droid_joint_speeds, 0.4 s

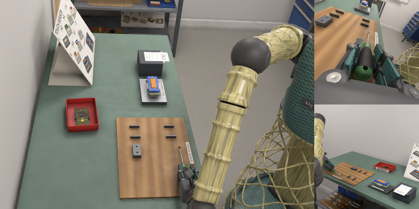R joints 112 -14 18 74 -41 -106 -15, 713 -92 43, -50 -79 -35, -84 54 0, 30. Torso joints 626. Base. Camera 1418 485 1066, -52 -57 -63, -78 61 10

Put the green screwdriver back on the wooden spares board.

[-0.01, 0.00, 0.00, -0.01, 0.00, 0.00, 0.00, 0.82, -0.002, 0.000, 0.000, 0.000]
